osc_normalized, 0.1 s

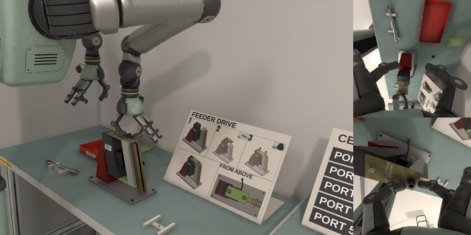R 349 -95 210, 1 -1 -100, 49 -87 1, 22, tips 0 -21 129, 23 102 129, 0 19 131, -23 102 130. L 360 153 287, 0 -1 -100, 100 7 0, 53, tips 0 36 133, 23 -103 129, 0 -35 135, -23 -103 129. Base. Camera -307 -938 598, 70 66 -28, 70 -71 6

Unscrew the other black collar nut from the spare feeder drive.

[-0.003, -0.001, 0.001, -0.001, 0.001, -0.309, 0.64, 0.000, 0.000, 0.000, 0.000, 0.000, 0.000, 0.000, 0.000, 0.000, 0.000, 0.000, 0.000, 0.000, 0.000, 0.000, 0.000, 0.000, 0.000, 0.14, 0.000, 0.000, 0.000, 0.000, 0.000, 0.000, 0.000, 0.000, 0.000, 0.000, 0.000, 0.000, 0.000, 0.000, 0.000]
